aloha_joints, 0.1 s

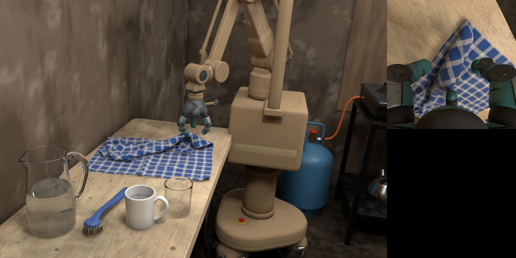R joints -57 37 156 0 90 -49, 279 381 89, 0 0 -100, -28 96 -1, 69, tips 0 -45 120, 39 22 120, -39 22 120. Torso joints 64. Camera -14 1713 592, 20 -91 -35, -97 -23 4
[-0.996, 0.638, 2.717, -0.006, 1.572, -0.854, 0.52, 0.000, -0.045, 0.120, 0.039, 0.022, 0.120, -0.039, 0.022, 0.120, 0.064]

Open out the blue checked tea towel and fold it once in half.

[-1.009, 0.646, 2.681, -0.005, 1.574, -0.743, 0.52, 0.000, -0.046, 0.120, 0.039, 0.022, 0.120, -0.039, 0.022, 0.120, 0.064]
